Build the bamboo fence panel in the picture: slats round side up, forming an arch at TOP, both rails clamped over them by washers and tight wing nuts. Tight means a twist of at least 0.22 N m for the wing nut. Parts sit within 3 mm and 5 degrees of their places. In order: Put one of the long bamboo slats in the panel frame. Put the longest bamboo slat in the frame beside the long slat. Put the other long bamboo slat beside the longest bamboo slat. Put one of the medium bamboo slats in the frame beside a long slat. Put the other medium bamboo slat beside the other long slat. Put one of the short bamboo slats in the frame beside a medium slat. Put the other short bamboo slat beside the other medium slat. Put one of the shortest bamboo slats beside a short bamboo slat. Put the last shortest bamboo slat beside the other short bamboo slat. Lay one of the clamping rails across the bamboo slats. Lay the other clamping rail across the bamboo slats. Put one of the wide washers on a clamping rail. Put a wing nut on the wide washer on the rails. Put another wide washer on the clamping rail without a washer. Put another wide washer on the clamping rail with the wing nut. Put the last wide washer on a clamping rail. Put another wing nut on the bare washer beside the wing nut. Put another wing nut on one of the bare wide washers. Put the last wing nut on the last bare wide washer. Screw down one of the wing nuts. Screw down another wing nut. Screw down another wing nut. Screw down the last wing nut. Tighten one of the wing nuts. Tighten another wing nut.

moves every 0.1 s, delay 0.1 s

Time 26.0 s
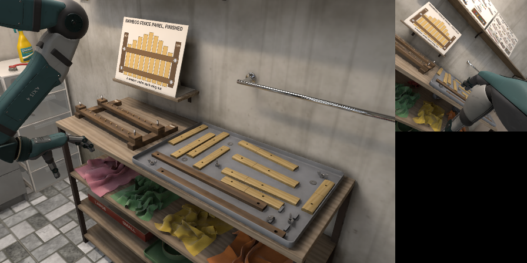C527 R409622443534588533570453554096t515488623i521606624m504606625e421526448

hold
Rm500498500
Ri498500500m500481499
Ri496500500m500456485
Ri495500500m501444462
Rm502458456
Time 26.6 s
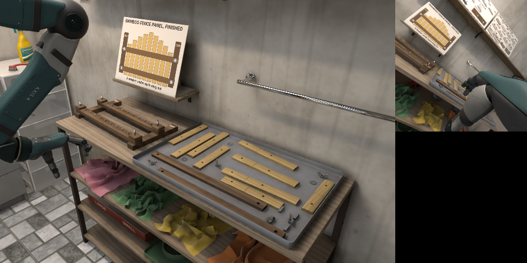C527 R409622443534588533570453554092t515488623i519606624m504585623e421526448

Ri498500500m502481468
hold
Rm501498493
Rm500500495
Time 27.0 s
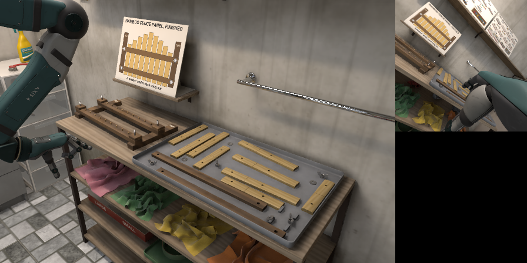C527 R409622443534588533570453554072t515488623i516605624m506544579e421526448

B500500495
B500500484
B500500467
B500500451
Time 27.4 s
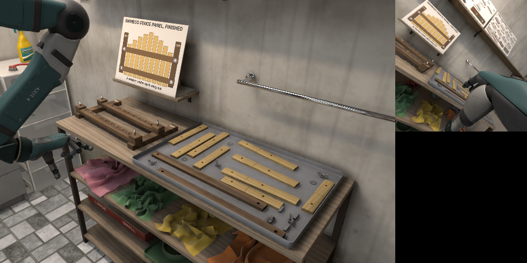C527 R410622442535588532571453553072t515488623i516605624m506544574e422526447

R501500499 B500500438
B500500430
B500500427
B500500429
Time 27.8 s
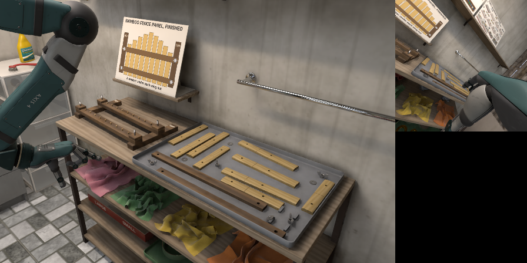C527 R418622431540588526578453540072t515488623i516605624m506544574e431526433

B500500433
B500500443
B500500456
B500500472
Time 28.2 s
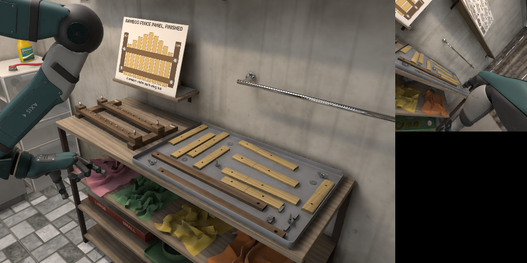C527 R426622415544588518585453523072t515488623i516605624m506544574e439526416

B501500488
R500500501 B507500498
R500500501 B519500502
B532500501
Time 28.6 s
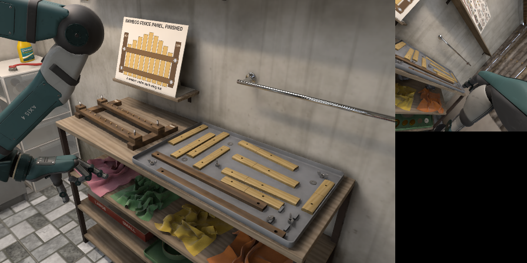C527 R428622412545588516586453520072t515488623i516605624m506544574e441526412

B544500501
B554500500
B561500500
B566500500
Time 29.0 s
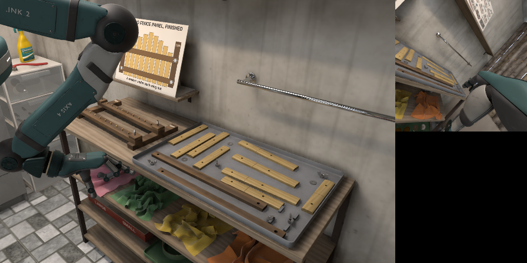C527 R447622417545588516586453520072t515488623i516605624m506544574e457526416

B568500500
B567500500
B562500500
B556500500
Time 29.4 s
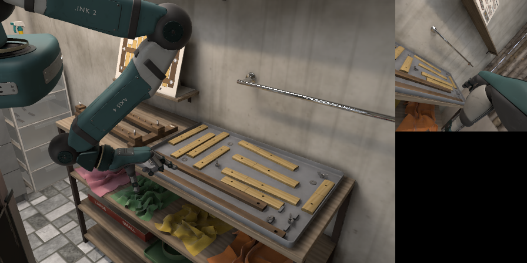C527 R474622424544588516586453521072t515488623i516605624m506544574e484526423

B547500500
B537500500
B524500500
B511500500
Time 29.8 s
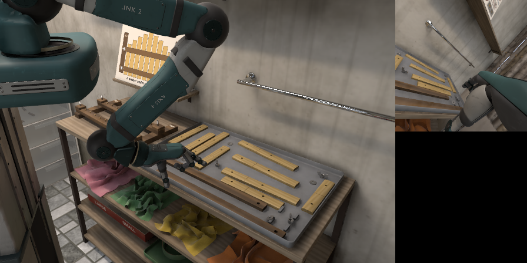C527 R492622429544588516586453521072t515488623i516605624m506544574e503526428

hold
hold
hold
hold
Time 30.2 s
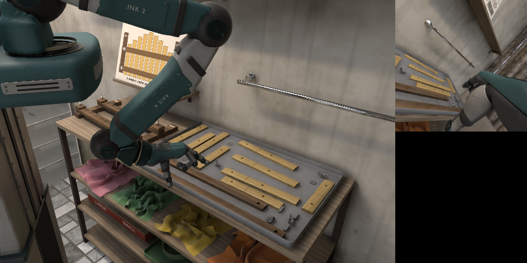C527 R493622429545588516586453521072t515488623i516605624m506544574e506526428

R512501508495496504500t500504501i499496501
R524502517490492509500t500512501i499489501
R539504530486487512500t500511501i500489501
R548508539484485513500t500513500i500487500
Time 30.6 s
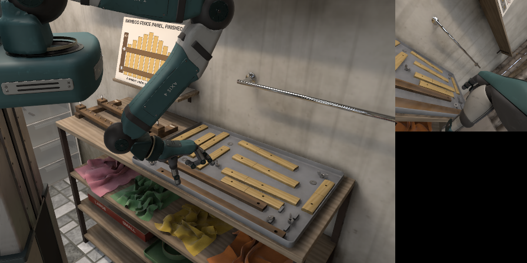C527 R499623433537592511587462531060t515495624i515597625m506544574e507518431

R551510544485484512500t500512500i500487500
R549511546487486511500t500513500i500487500
R548513547489487509500t500508500i500493500
R547516547491489508500t500510500i500492500m500500499
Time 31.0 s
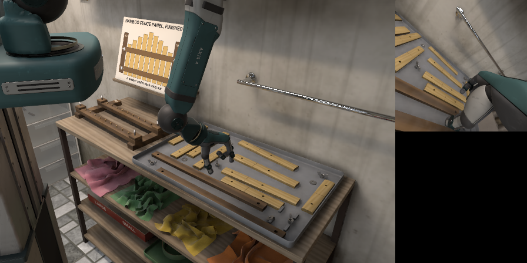C527 R517628449523597499583481552041t515508624i515584625m506544574e503496440

R545517548492490506500t500503500i500496500m500499500
R544518548494491505500t500503500m500499500
R543519548496492504500t500502500i500495500m500500501
R541520548497494503500t501514498i502485498m500500498
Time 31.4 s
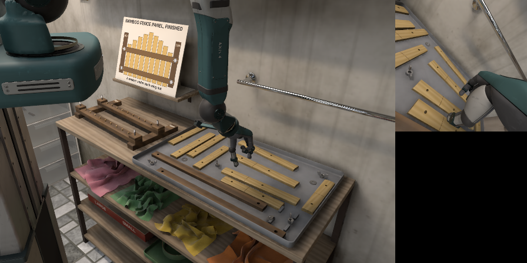C527 R538636470514598489574497567030t515515624i515577625m506543574e500496446

R536518543498495501500t500504500i500496500m500501500
R530516536499496500500t500498500i500505500
R521513527500498500500i499509501
R514510520500499500500
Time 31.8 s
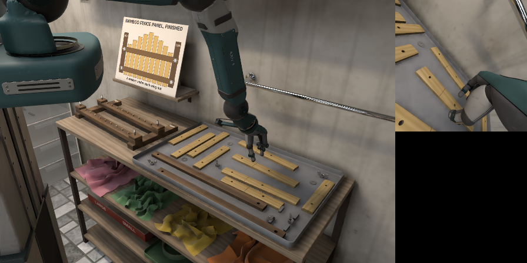C527 R553643487513598487569500572024t515519624i516573625m506544574e498509451

R508505511
hold
hold
hold
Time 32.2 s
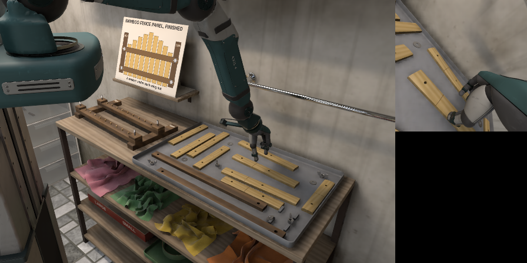C527 R555645491512598487569501572029t515517624i515576625m506544574e497514452

hold
R500500500500500500500
hold
Re500499501
hold
Re501499501
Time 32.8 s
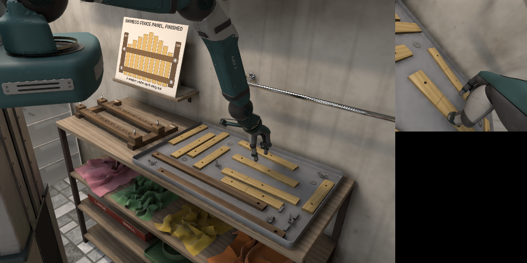C527 R555645491513598488569500572029t515517624i515576625m506544574e497514452

Re500498501
Re501499501
Re501498501
Re501499501
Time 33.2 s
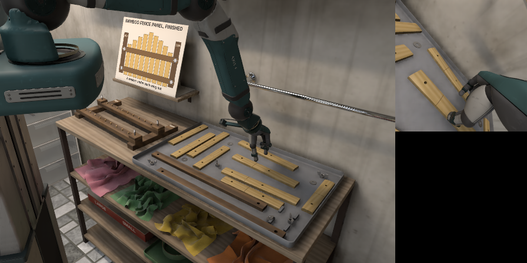C527 R555645491513598488569500572029t515517624i515576625m506544574e498514452

R500499500
hold
hold
hold
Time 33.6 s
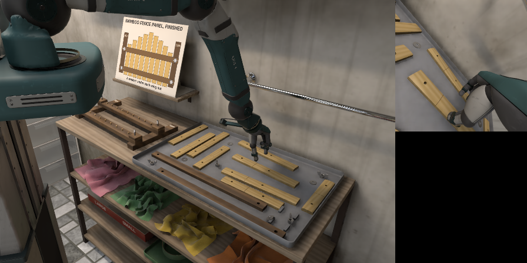C527 R555645491513598488569500572029t515517624i515576625m506544574e498514452

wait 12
R500503500
R500505500
R500506500
R500505500
